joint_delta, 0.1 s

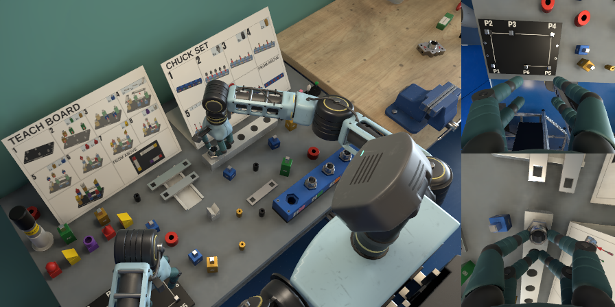R joints 80 9 -79 52 76 -91 35, 589 -68 67, 1 0 -100, 99 13 1, 21, tips 18 -18 130, 19 19 130, -19 6 130, -19 -5 131. L joints 35 108 -21 138 -69 89 -49, 305 331 191, 0 0 -100, 4 -100 0, 44, tips 19 30 131, 19 -30 131, -19 -30 131, -19 30 131. Torso joints 723. Base. Camera -24 393 1119, 44 -37 -82, -64 -77 0

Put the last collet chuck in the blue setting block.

R501501500501500499500484t500521491i500468482m500469478r500531478 L500500500500500500500501t500500500i500500500m500500500r500500500 B500500500
